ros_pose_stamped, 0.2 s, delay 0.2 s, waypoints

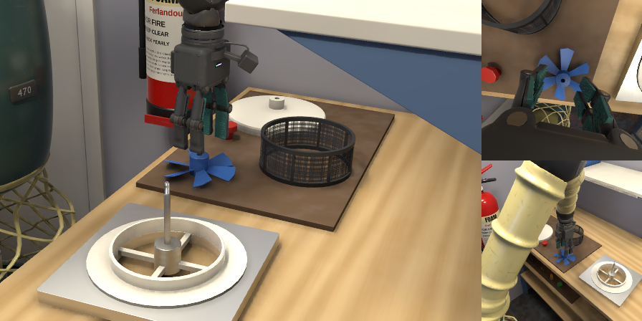R 575 16 838, 0 0 -100, 0 -100 0, 60. Camera 1095 -802 1242, -44 80 -42, 87 49 4
pose: {position: {x: 0.5747, y: 0.0164, z: 0.8375}, orientation: {x: 1.000, y: 0.001, z: 0.001, w: 0.000}}
gripper: {position: 0.0605}

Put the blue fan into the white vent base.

pose: {position: {x: 0.5710, y: 0.0120, z: 0.8091}, orientation: {x: 1.000, y: 0.001, z: 0.000, w: 0.000}}
gripper: {position: 0.0485}
